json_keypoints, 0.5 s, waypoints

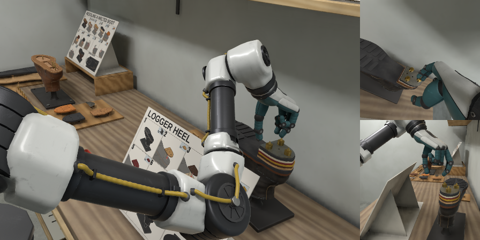R 462 -581 284, 0 -1 -100, 54 -84 1, 47, tips 15 16 125, 23 77 125, 6 78 126, -10 40 66, -21 39 60. Base. Camera -270 -427 658, 89 9 -44, 12 -99 4
{"arm": {"points": [462.3, -579.8, 404.0, 444.2, -552.4, 283.8, 480.4, -608.8, 284.1], "thumb": [14.6, 15.6, 124.7], "index": [23.5, 77.3, 125.2], "middle": [6.2, 78.0, 125.7], "ring": [-9.7, 40.0, 65.9], "little": [-21.0, 38.8, 59.7]}, "base": [0.0, 0.0, 0.000]}

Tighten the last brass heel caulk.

{"arm": {"points": [461.1, -578.5, 406.3, 441.6, -551.7, 286.2, 480.3, -605.7, 286.3], "thumb": [14.7, 15.7, 124.7], "index": [23.9, 78.2, 125.2], "middle": [6.2, 78.1, 125.7], "ring": [-9.7, 40.0, 65.7], "little": [-20.8, 38.7, 59.8]}, "base": [0.1, 0.0, 0.000]}
